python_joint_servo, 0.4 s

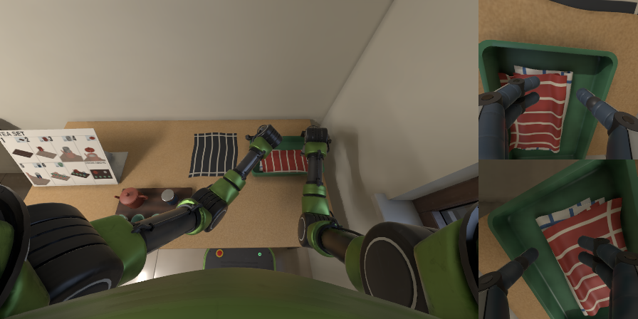R joints 8 11 89 -11 -54 -169, 617 -323 854, 9 -8 -99, -95 29 -11, 51, tips 0 -35 146, 12 34 147, -12 34 147. L joints -37 25 70 -31 -61 -134, 606 -99 864, 10 0 -100, 99 5 10, 47, tips 0 33 146, 12 -32 147, -12 -32 147. Torso joints 667. Base. Camera 100 0 1655, 48 1 -88, 2 -100 0
right.servo_j([0.138, 0.188, 1.556, -0.194, -0.949, -2.952])
right.gripper.move(0.051)
right.move_thumb(0.000, -0.035, 0.146)
right.move_index(0.012, 0.034, 0.147)
right.move_middle(-0.012, 0.034, 0.147)
left.servo_j([-0.643, 0.443, 1.223, -0.546, -1.065, -2.332])
left.gripper.move(0.047)
left.move_thumb(0.000, 0.033, 0.146)
left.move_index(0.012, -0.032, 0.147)
left.move_middle(-0.012, -0.032, 0.147)
torso.move(0.667)
base.move(0.000, 0.000, 0.000)

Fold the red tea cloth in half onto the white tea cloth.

right.servo_j([0.124, 0.212, 1.430, -0.235, -0.822, -2.930])
right.gripper.move(0.046)
right.move_thumb(0.000, -0.033, 0.145)
right.move_index(0.012, 0.031, 0.147)
right.move_middle(-0.012, 0.031, 0.147)
left.servo_j([-0.689, 0.558, 0.925, -0.655, -0.910, -2.162])
left.gripper.move(0.046)
left.move_thumb(0.000, 0.032, 0.145)
left.move_index(0.012, -0.031, 0.147)
left.move_middle(-0.012, -0.031, 0.147)
